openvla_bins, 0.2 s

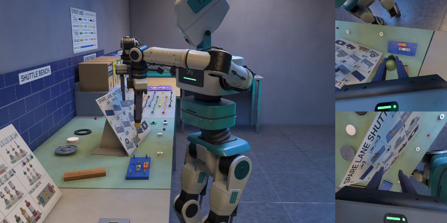R -181 -67 1571, 1 97 24, 96 -7 27, 54. L -122 12 1318, -6 89 45, 23 45 -86, 29. Base. Camera 565, -1 -97 -24

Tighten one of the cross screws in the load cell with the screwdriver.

128 128 128 128 128 128 108 128 132 122 122 78 102 0 128 128 128
